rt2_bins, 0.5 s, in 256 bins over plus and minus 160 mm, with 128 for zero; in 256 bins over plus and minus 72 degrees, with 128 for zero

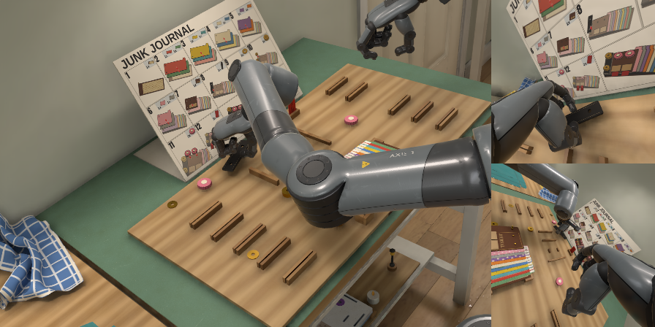R 442 -163 993, 0 0 -100, 91 42 1, 21, tips 17 21 107, 26 72 109, 6 44 75, -13 41 67. L 696 78 831, 5 2 -100, -93 -35 -6, 9, tips 16 -27 109, 25 -60 112, 6 -44 65, -13 -41 58. Base. Camera 58 865 1581, 49 -63 -61, -84 -52 -14

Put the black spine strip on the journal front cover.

0 128 128 128 128 128 128 200 128 128 128 128 128 128 128 128 128 128 128 128 119 129 144 128 128 133 255 128 128 128 128 128 128 128 127 127 128 128 128 128 128 128
